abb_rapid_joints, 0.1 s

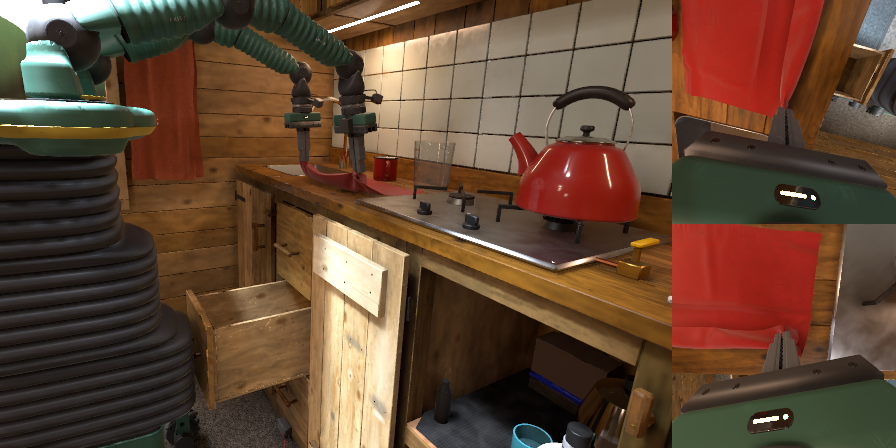R joints -2 65 9 48 -10 58 -10, 700 -130 993, 17 2 -99, 34 -94 4, 2. L joints 3 60 11 57 -11 60 -77, 660 174 993, 7 0 -100, -99 -9 -7, 2. Torso joints 737. Base. Camera 164 -1095 1117, 43 87 -25, 90 -43 4
T_ROB_R: MoveAbsJ [-2.4,64.8,9.1,48.1,-9.7,57.6,-10.0], vmax, fine, tool0;
T_ROB_R: g_MoveTo 1.9;
T_ROB_L: MoveAbsJ [2.9,60.3,11.1,56.7,-11.2,59.9,-77.2], vmax, fine, tool0;
T_ROB_L: g_MoveTo 1.9;
Set_torso [737.4];
Set_base [0.0,0.0,0.0];

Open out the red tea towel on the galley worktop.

T_ROB_R: MoveAbsJ [-2.4,67.6,9.0,46.7,-9.5,59.4,-10.2], vmax, fine, tool0;
T_ROB_R: g_MoveTo 1.5;
T_ROB_L: MoveAbsJ [3.0,60.2,10.9,61.6,-11.2,57.9,-76.5], vmax, fine, tool0;
T_ROB_L: g_MoveTo 2.4;
Set_base [-0.2,0.0,0.0];
